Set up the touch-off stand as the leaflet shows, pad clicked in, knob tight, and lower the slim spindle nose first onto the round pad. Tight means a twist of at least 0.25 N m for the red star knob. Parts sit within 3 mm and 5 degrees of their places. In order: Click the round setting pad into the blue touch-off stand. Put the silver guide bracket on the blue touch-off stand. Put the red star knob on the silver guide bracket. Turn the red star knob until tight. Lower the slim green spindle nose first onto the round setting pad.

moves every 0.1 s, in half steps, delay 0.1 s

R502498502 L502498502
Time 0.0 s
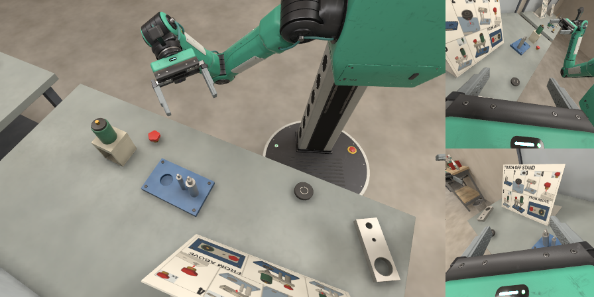C559 R477623354538533414408505461110e492678445 L600623295408537516504468595110e723647322

B498497497
B495488488
B489476477
B484465468
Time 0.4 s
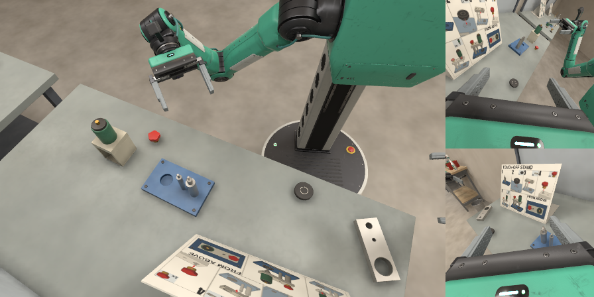C559 R471622361535533412406505465110e488678453 L591623298409536520507467594110e714647320

B479456459
B476450452
B474446449
B473445448
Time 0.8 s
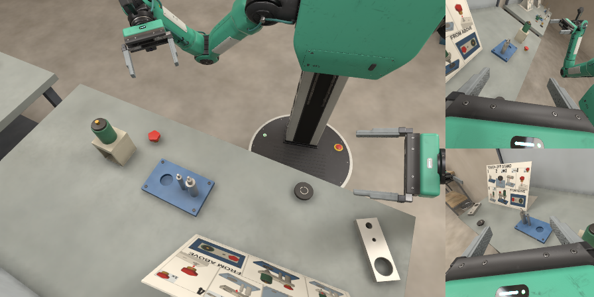C559 R443623396522533408402505478110e474678483 L553623317413537532521468592110e679647320

B474447449
B476452453
B480458460
B485467469
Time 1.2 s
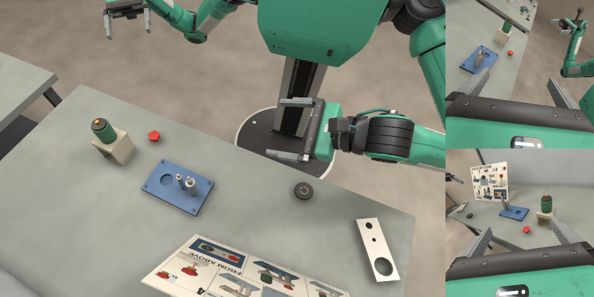C559 R421623434509533406400505493110e464678516 L518622340418537544534468588110e644647325

B490478479
B496490490
hold
hold
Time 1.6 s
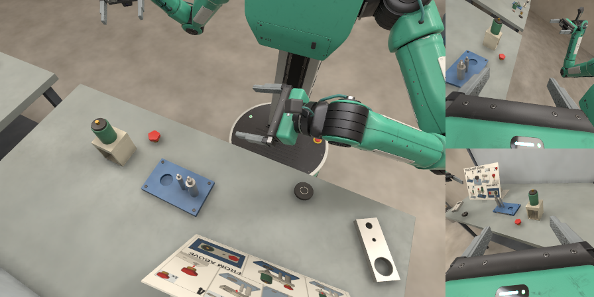C559 R417623444505533406400505496110e462678525 L510623346420537548537467587110e635648327

hold
hold
hold
hold
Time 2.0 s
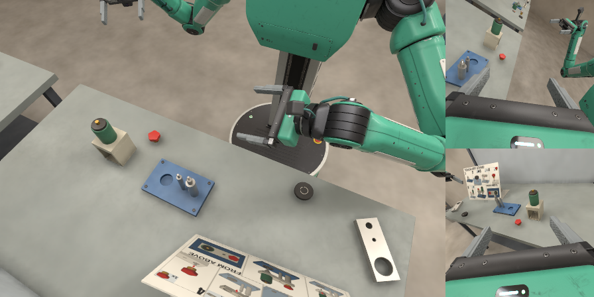C559 R416623445505533406400505496110e462678525 L510623347420537548537468587110e635647327

hold
R508502487502500500480 L513506492498494498482
R514506469504498500500 L522514483499486494500
R525512443508496503500 L534524472497476490500
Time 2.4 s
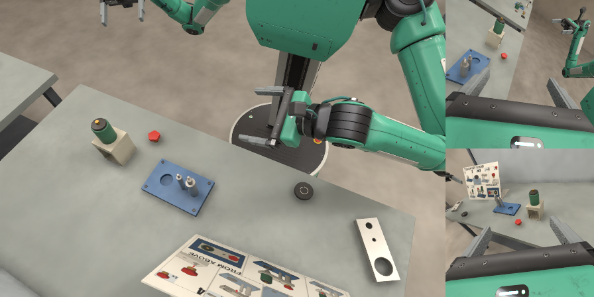C559 R418624441506534406400505496090e462678524 L512624344419539543532467589092e638647328

R534520420510496503500 L545534465495470487500
R537522410512494503500 L549536460496468485500
R538524406512494501500 L549536460496468485500
R536524404512494501500 L547536459496468485500
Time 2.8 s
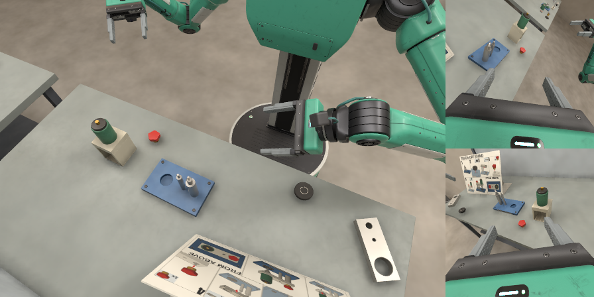C559 R426630418510543410400504491090e454674523 L523633335415550519502468595092e653642331

R536524406514494504500 L549536460496468485500
R536524406514496504500 L551536460496468485500
R538524406512496503500 L551536460496466485500
R538524406512494503500 L551536460498466484500
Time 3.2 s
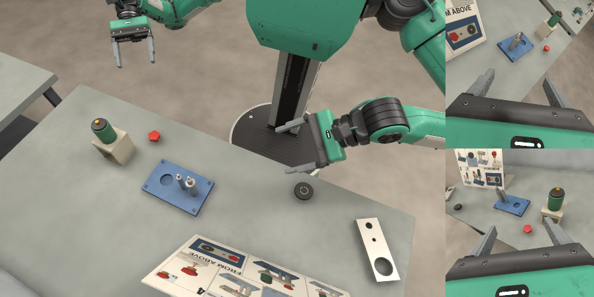C559 R433634399512551415401503488090e438664518 L533641326419558499478472593092e665638336

R536524406512494501500 L551534462500468484500
R533522411512494501500 L549532464500470486500
R530520417510496503500e434452426 L547532465499470488500
R532520421510496503500e453480408 L546532467499472488500
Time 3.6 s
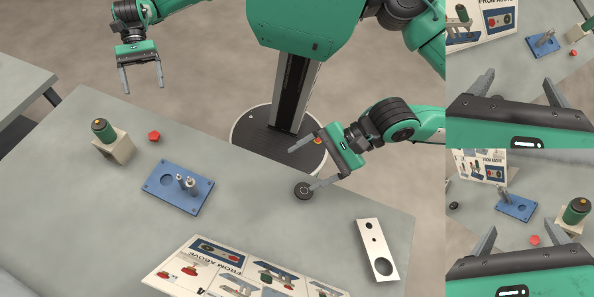C559 R441640376515560421401502483090e420651504 L545650317430568478451476584092e672635339

R534522421510496501500e471506394 L546530467502472486500
R540522420512496501500e486526379 L548532466504470486500
R552524420512494503500e502538369 L552534466504468486500
R566524423514492504500 L555534464504468486500
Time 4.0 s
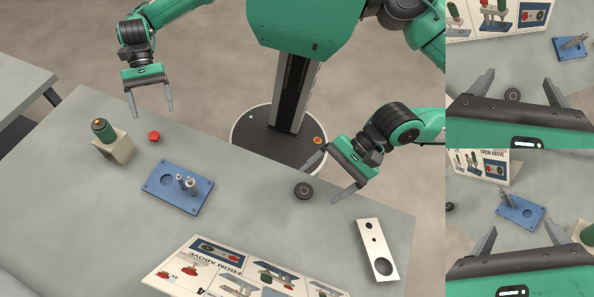C559 R451646358517567428402502479090e417655478 L556657309444575466431480569092e676634342

R577524431514494504500 L555534464506468487500
R584524442513494506500 L554536466506468487500
R588526452511494505500 L554536466508468485500
R593524461512494503500 L554534466508468487500
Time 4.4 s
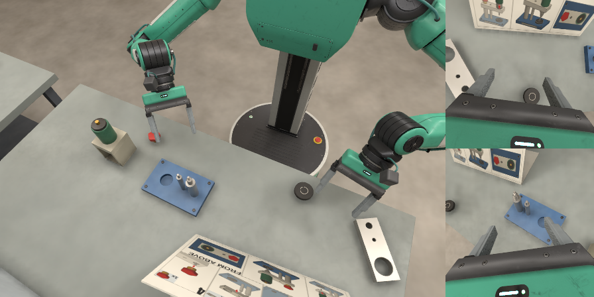C559 R470652345517575436403501475090e422661453 L568666301462582458414485549092e678633344

R598524472512494503500 L554534468508468487500
R599522478511494505500 L554534470510466487500e498498498
R601522480511494505500 L552534470512466487500
R601522482512494503500 L552532468509468489500
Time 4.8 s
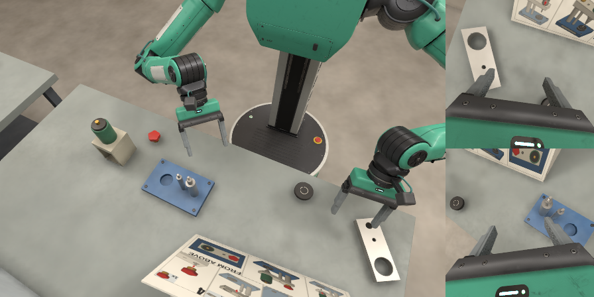C559 R493658340517581444404500471090e432664433 L580674293480588458403490524092e679633344

R601522482512494503500 L552532470509468489500
R601522482511494505500e566510423 L552532472510468487500
R601522482511494505500 L548530474510470487500
R601522482512494503500 L541524479507476491500
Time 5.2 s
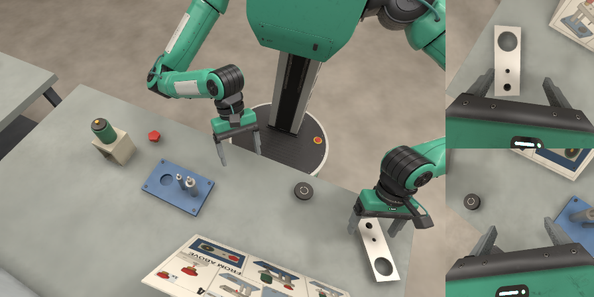C559 R515663335516587453406500466090e446665416 L591681286498592462400498500092e677635344

R599520482512494503500e551476432 L528516487505482495500
R599522484512494503500e550470434 L515508494502490496500
R599522484510494503500e564480439
R595522483510494503500e558472441
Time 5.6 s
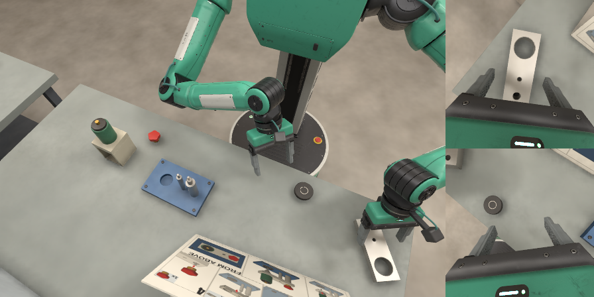C559 R538669331515591462407500462090e459661401 L594683284502593464400500494092e677635343

R583524482510494503500e551470448
R565532482508496503500e548488468
R544542483
R528542485500498500500
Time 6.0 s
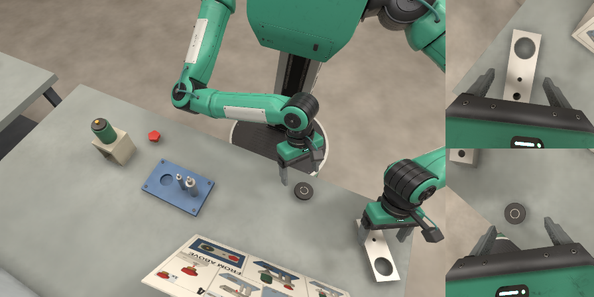C559 R551677326514593467408500460090e470658393 L594683284502593464400500494092e677635343

R513532492
R503518494
R500506500
hold
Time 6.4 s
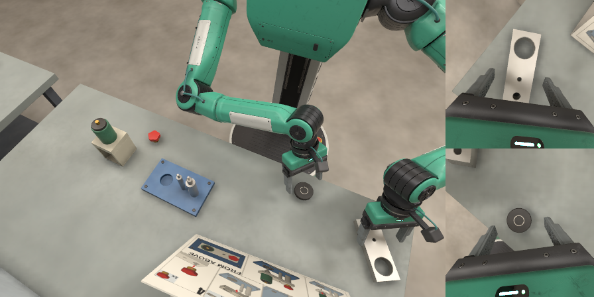C559 R552681325514593467409500459090e472659394 L594683284502593464400500494092e677635343

hold
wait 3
R498496504 L500496504
L498494504
L498496504
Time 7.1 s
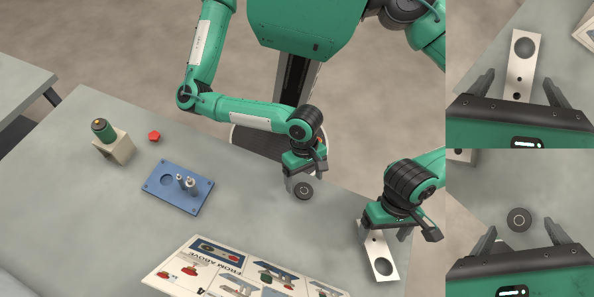C559 R552681325515593467409500459090e471659394 L594683285502593464400500494092e677635343

hold
hold
R502506500500500500492
R504518497
R507528493
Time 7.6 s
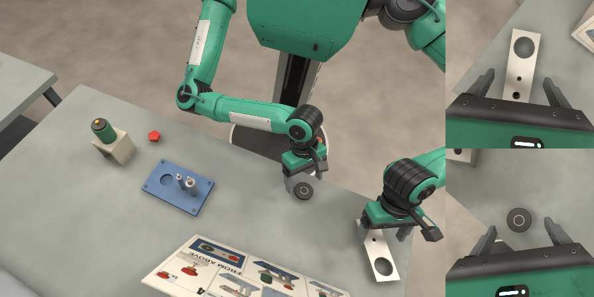C559 R553683324515593467409500459082e472660394 L594683285502593464400500494092e677635343

R507534489
R505528493
R502518498
R502506500
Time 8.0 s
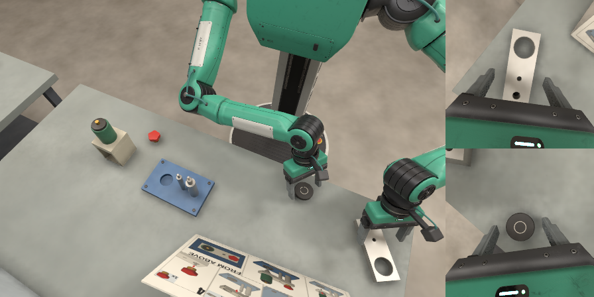C559 R554689322514593467409500459082e474661394 L594683285502593464400500494092e677635343

hold
hold
R498498502500500500460
R498498502500500500460
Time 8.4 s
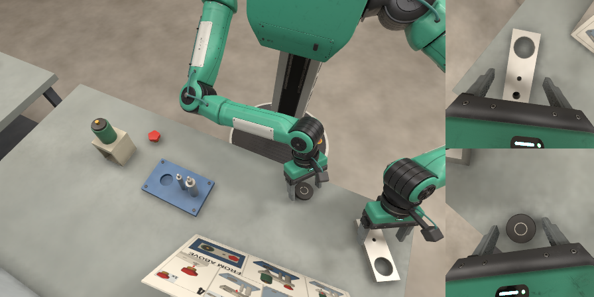C559 R555689322515593467409500459080e474661394 L594683285502593464400500494092e677635343

R498498502500500500460
R500498502500500500460
R500498502500500500490
R500498504500500500490
R498498504500500500490
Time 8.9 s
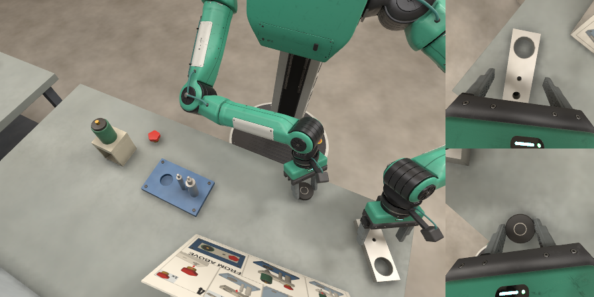C559 R554689322514593467409500459053e474661394 L594683285502593464400500494092e677635343

hold
R500498502
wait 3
R500484502
R498468502
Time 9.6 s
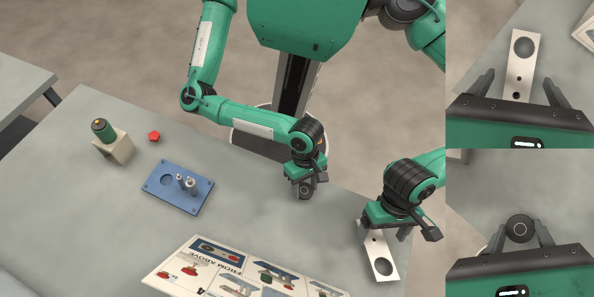C559 R554688322514593467409500459053e474661394 L594683285502593464400500494092e677635343

R496450503
R489440507
R478448513
R463464520
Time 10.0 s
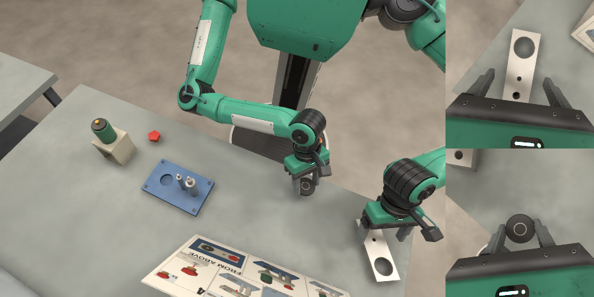C559 R552677323514593467409500459053e471656392 L594683285502593464400500494092e677635343

R446478528e459506521
R429490536
R418498542
R412500544
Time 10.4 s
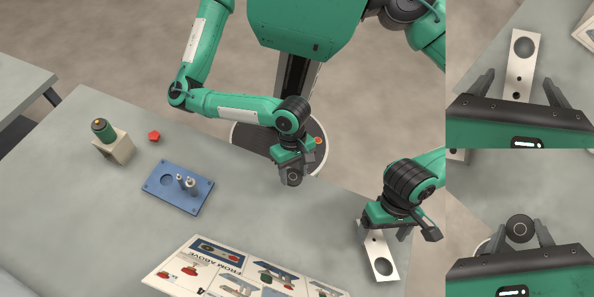C559 R539675329514593467409500459053e458658399 L594683285502593464400500494092e677635343

R410502543
R408502541
R407500537
R405502533e437500567
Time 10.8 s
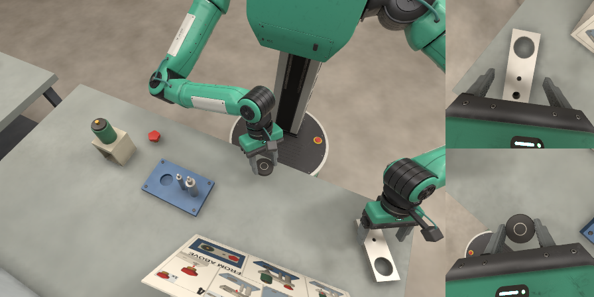C559 R519675338514593467409500459053e442658413 L594683285502593464400500494092e677635343

R404502527e444498566
R403502520
R400502514
R400500508
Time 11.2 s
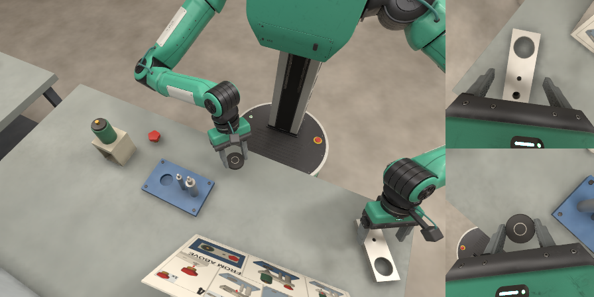C559 R497676343514593467409500459053e429656428 L594683285502593464400500494092e677635343

R399500502
R400502496
R400502490500502500500
R401502488
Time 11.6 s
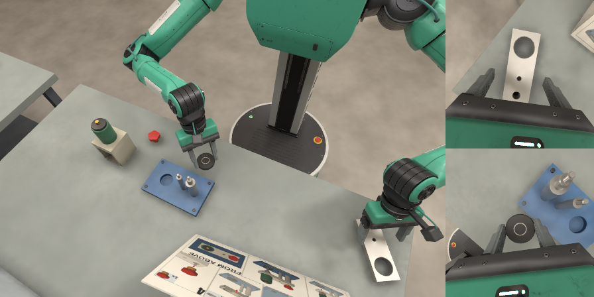C559 R472677342514593467409500459053e421652438 L594683285502593464400500494092e677635343

R403500486
R407500487
R419500488
R434500492
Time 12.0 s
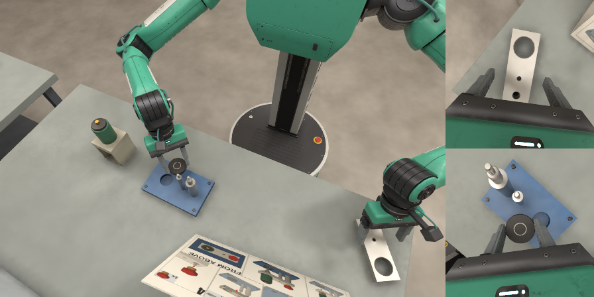C559 R452677338514593467409500460053e417648443 L593683285502593464400500494092e677635343

R454500496
R472498499
hold
hold
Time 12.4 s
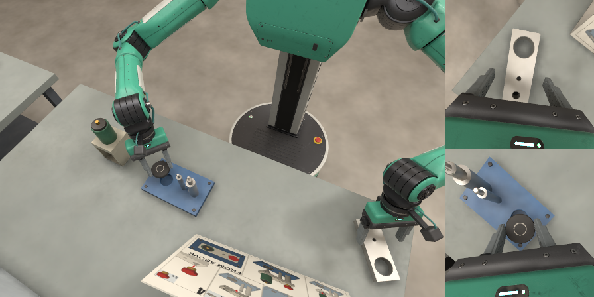C559 R445677337514593467409500460053e416646444 L593683285502593464400500494092e677635343

R500498502
hold
R500500500
R507506495
R513512490
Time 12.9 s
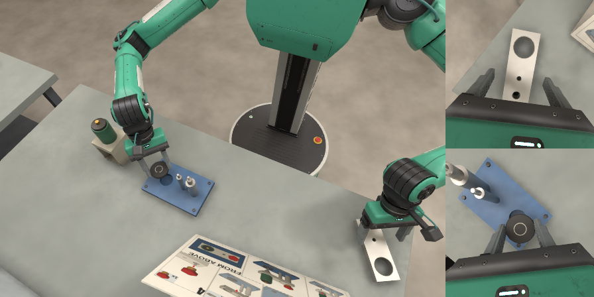C559 R446678337514593467409500460053e416647444 L593683285502593464400500494092e677635343

R514522488
R514528488
R509526493
R502520500
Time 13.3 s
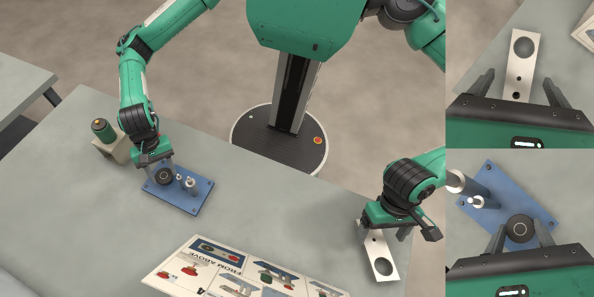C559 R448684334514594467409500460053e418649441 L594683285502593464400500494092e677635343

R500518504
R500516504
R500512502
R500510502
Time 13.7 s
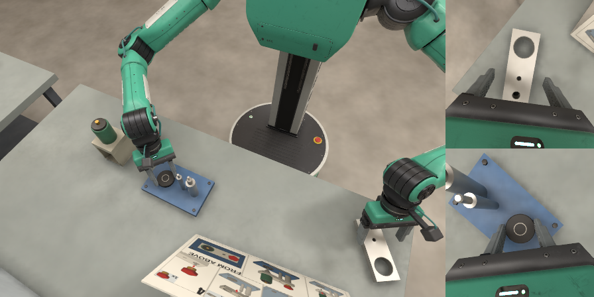C559 R448688334514593467409500460053e419651442 L593683285502593464400500494092e677635343

R500508502
R500506502500500498500
hold
hold
R500502502502500498521
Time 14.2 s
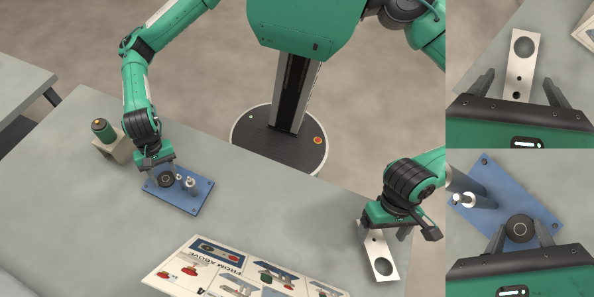C559 R448688334514593467409499460053e419651442 L594683285502593464400500494092e677635343

R500498502
R502498500500500498500
R502496502
hold
